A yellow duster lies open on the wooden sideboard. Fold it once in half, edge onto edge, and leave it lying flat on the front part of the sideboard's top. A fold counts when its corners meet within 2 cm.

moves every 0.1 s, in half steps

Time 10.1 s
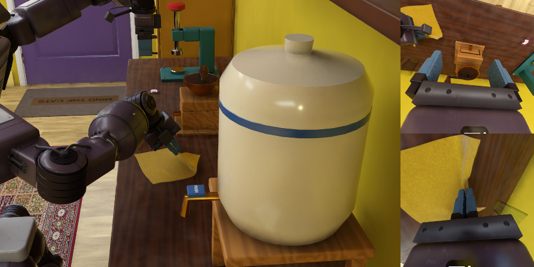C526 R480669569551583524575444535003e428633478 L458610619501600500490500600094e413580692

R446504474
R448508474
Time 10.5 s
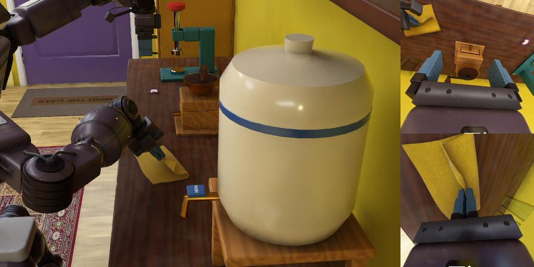C526 R469670564551583524575444535003e423634470 L458610619501600500490500600094e413580692

R463520483
R473524486
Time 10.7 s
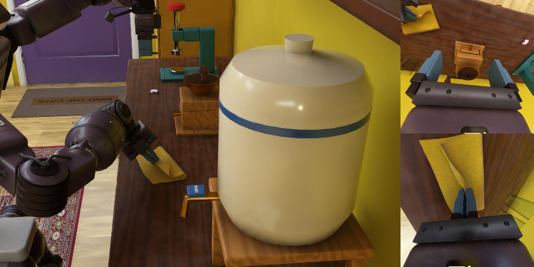C526 R465672562551583524575444535003e421634467 L458610619501600500490500600094e413580692

R486526493
R494528498
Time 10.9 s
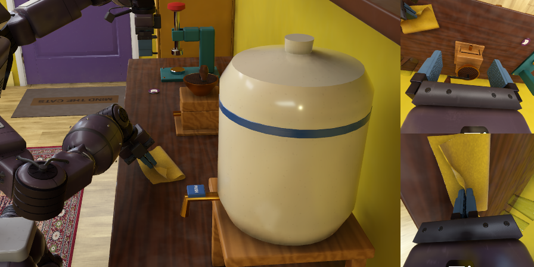C526 R464675562551583524575444535003e419635466 L458610619501600500490500600094e413580692

R498518500
R500508500
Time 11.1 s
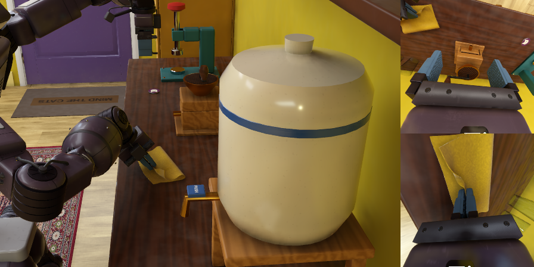C526 R464676562551582524574443535003e419636466 L458610619501600500490500600094e413579692

hold
hold
hold
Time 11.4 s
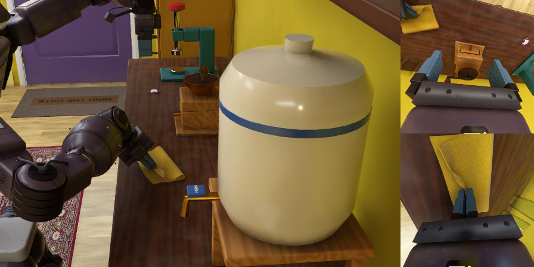C526 R464676562551582524574443535003e419636466 L458610619501600500490500600094e413580692

R490506495
R481504491
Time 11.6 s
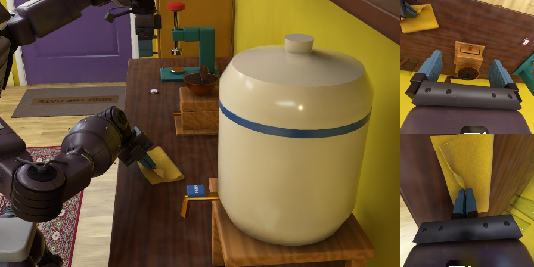C526 R463676561551582524574443535003e419636466 L458610619500600500490500600094e413580692

R475504486
R477502488
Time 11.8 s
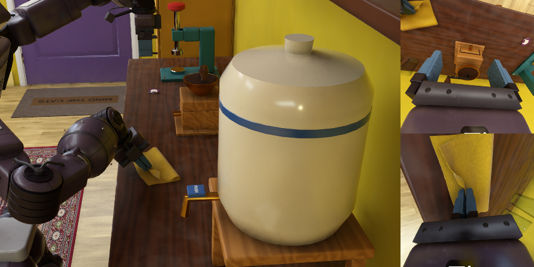C526 R460676560551582525575443535003e417636464 L458610619501600500490500600094e413580692

R486494493
R496486498
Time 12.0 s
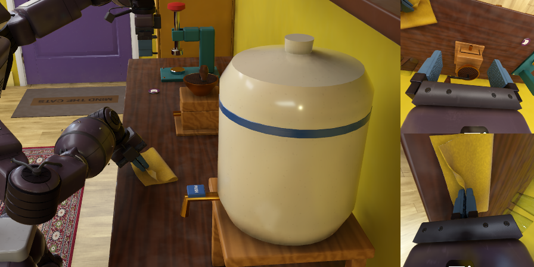C526 R459675559551583524575444535003e417636463 L458610619501600500490500600094e413580692

R500486500
hold
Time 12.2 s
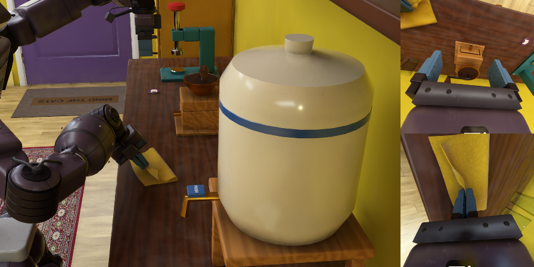C526 R459674559551583524575444535003e417635463 L458610619501600500490500600094e413580692

hold
hold
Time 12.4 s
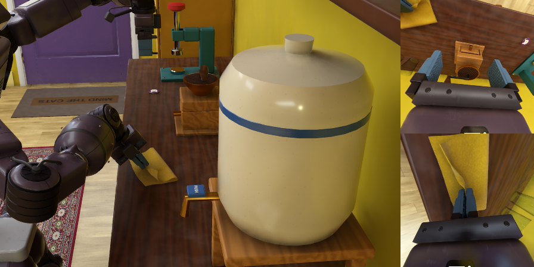C526 R459674559551583524575444535003e417635463 L458610619501600500490500600094e413579692

hold
hold
R500500500500498500515
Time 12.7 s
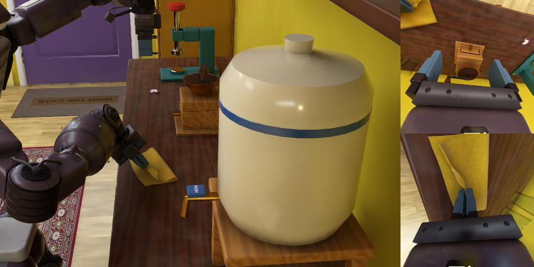C526 R459673559551583524575444535003e417635463 L458610619501600500490500600094e413580692

hold
hold
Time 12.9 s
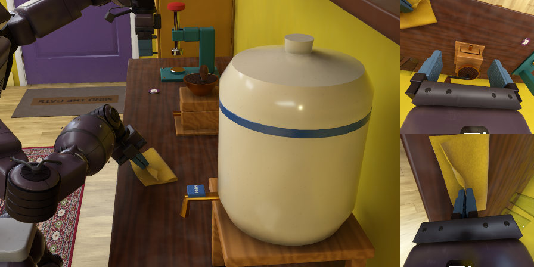C526 R459674559550583525575444536003e417634463 L458610619501600500490500600094e413580692

hold
hold
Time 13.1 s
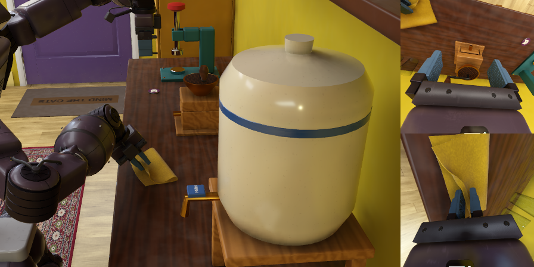C526 R459674559550583525575444536018e417634463 L458610619501600500490500600094e413580692

hold
hold
hold
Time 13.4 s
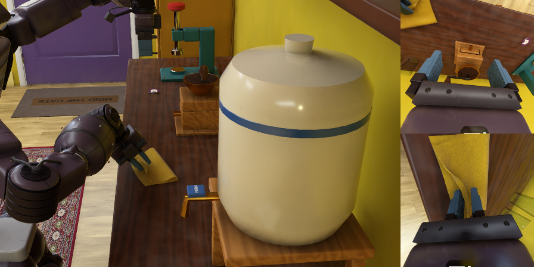C526 R459674559550583525575444536018e417634463 L458610619501600500490500600094e413580692

R490484495500500500540
R483462491500502500540
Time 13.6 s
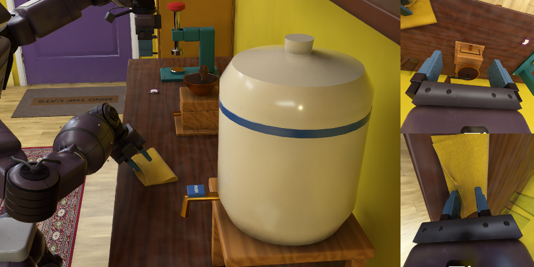C526 R458671559550583525575444536039e417634463 L458610619500600500490500600094e413580692

R475434488498502504540
R469418486495500512540
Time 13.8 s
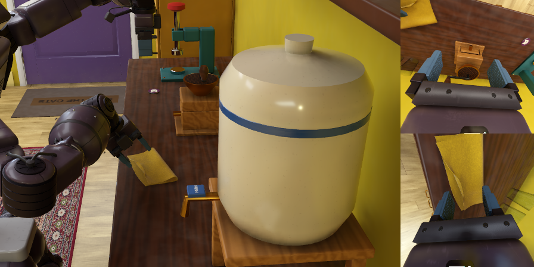C526 R455664557549584523576446536058e416630461 L458610619501600500490500600094e413580692

R463408483491500519536
R459408481488500525500
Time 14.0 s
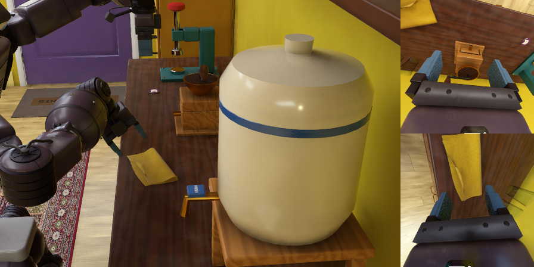C526 R451654555543588520580453538076e417623461 L458610619501600500490500600094e413580692

R461418483488500523500
R469436486491500521500
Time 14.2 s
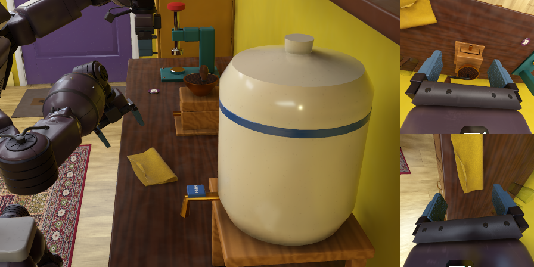C526 R447646554536592517583461540094e418617461 L458610619501600500490500600094e413580692

R483464491
R494488498498500506500e502484502
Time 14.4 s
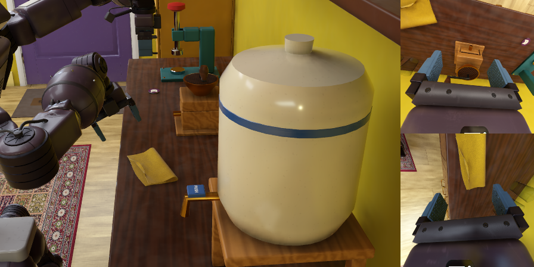C526 R445643553532593515584464540094e418614461 L458610619501600500490500600094e413580692

hold
hold
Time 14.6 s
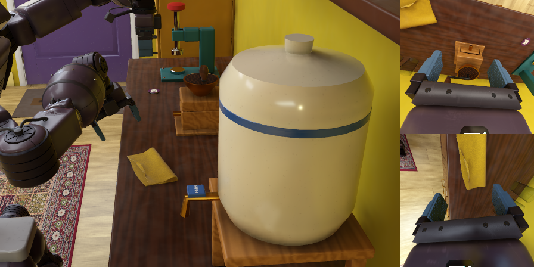C526 R446643553532594515585465540094e418613461 L458610619501600500490500600094e413580692

hold
hold
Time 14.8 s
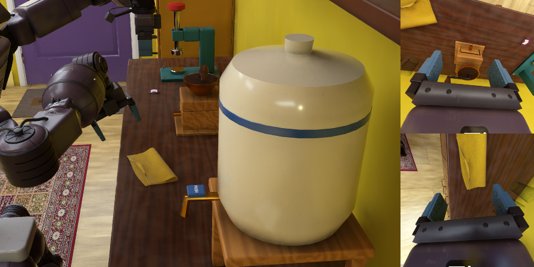C526 R445643553532594515585465540094e418613461 L458610619501600500490500600094e413580692

hold
hold
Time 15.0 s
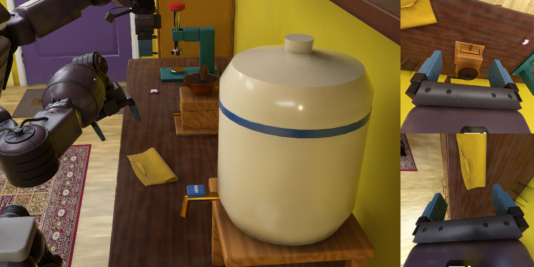C526 R446643553532594515585465540094e418613461 L458610619501600500490500600094e413580692

hold
hold
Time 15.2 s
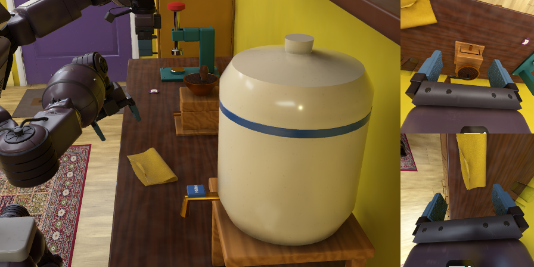C526 R445643553532594515585465540094e418613461 L458610619501600500490500600094e413580692

done
